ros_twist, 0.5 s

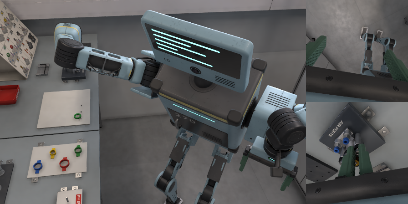R 43 -744 87, -6 -20 -98, 99 14 -9, 9. L 319 292 244, 0 0 -100, 0 -100 0, 110. Base. Camera 909 260 951, -65 -38 -66, -53 85 3

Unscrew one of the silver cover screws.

right_twist: {linear: {x: 0.007, y: -0.001, z: -0.001}, angular: {x: -0.10, y: -0.33, z: -1.62}}
right_gripper: {position: 0.024}
left_twist: {linear: {x: 0.000, y: 0.000, z: 0.000}, angular: {x: 0.00, y: 0.00, z: 0.00}}
left_gripper: {position: 0.110}
cmd_vel: {linear: {x: 0.000, y: 0.000}, angular: {z: 0.000}}
